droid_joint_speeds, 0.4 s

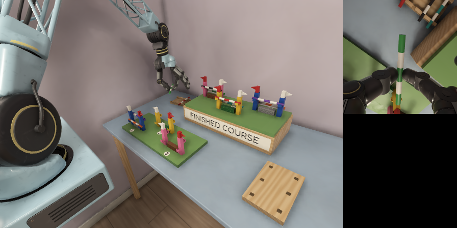R joints -40 38 -22 98 11 44 66, 711 252 199, 7 -9 -99, 62 -78 11, 4, tips 0 -15 176, 30 95 176, 0 13 178, -30 95 176. Torso joints 499. Base. Camera 114 -432 544, 56 66 -50, 72 -69 -12

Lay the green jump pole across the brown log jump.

[0.08, -0.51, 0.09, 0.79, -0.26, -0.38, -0.65, 1.00, 0.000, -0.003, 0.000, 0.000, 0.000, 0.000, 0.000, 0.003, 0.003, 0.000, -0.003, 0.000, 0.000, 0.000, 0.000, 0.000]
